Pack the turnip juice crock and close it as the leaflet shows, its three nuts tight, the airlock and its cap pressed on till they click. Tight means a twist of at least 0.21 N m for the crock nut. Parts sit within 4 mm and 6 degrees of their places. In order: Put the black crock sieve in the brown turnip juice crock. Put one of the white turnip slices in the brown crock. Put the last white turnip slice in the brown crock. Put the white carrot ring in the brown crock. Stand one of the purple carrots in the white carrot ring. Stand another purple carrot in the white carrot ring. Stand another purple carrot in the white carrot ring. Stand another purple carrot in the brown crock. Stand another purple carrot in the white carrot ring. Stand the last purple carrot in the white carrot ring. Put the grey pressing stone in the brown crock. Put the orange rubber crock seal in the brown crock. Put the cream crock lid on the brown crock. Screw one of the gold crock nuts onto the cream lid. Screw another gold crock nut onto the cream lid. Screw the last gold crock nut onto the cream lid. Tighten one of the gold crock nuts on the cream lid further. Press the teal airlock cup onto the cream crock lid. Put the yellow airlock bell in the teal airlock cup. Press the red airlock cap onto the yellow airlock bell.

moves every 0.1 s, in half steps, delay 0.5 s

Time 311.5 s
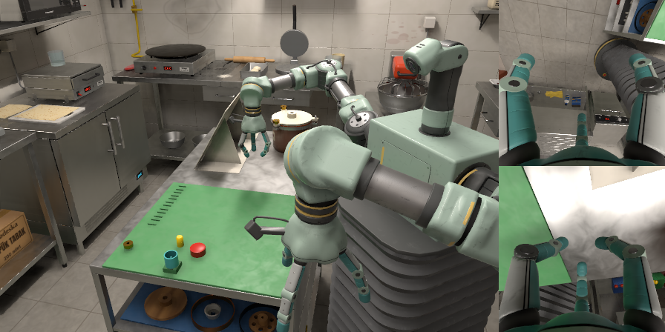C527 R499660592500600500578499563048t500468646i527516647m472516647e568592605 L522615369500600500461500592142t500582647i571459647m429459647e585574342

hold
hold
B500500501
B502502510
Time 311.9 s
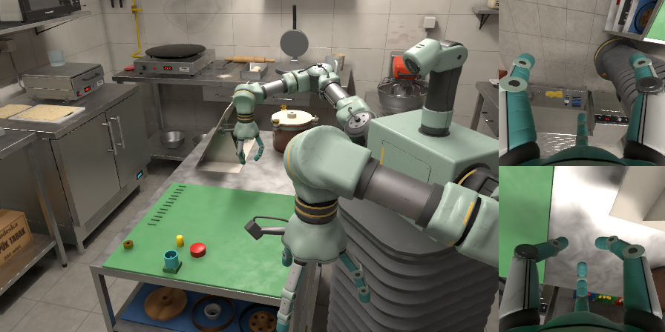C527 R494666592500600500545500589048t500468646i527516647m472516647e563595605 L522615369500600500461500592142t500582647i571459647m429459647e585574342

B506506527
B510510545
B512514558
B514515563
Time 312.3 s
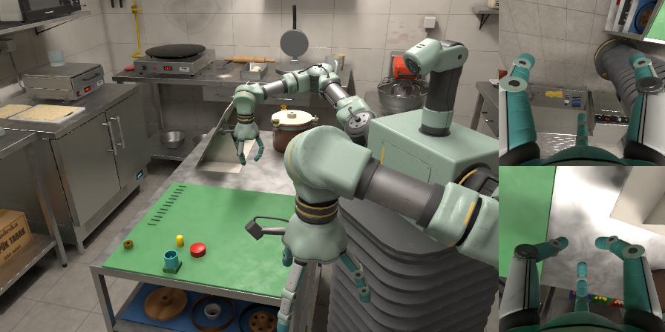C527 R494666592500600500543500590048t500468646i527516647m472516647e563595605 L522615369500600500461500592142t500582647i571459647m429459647e585574342

B514515562
B512512553
B508509539
B504504520
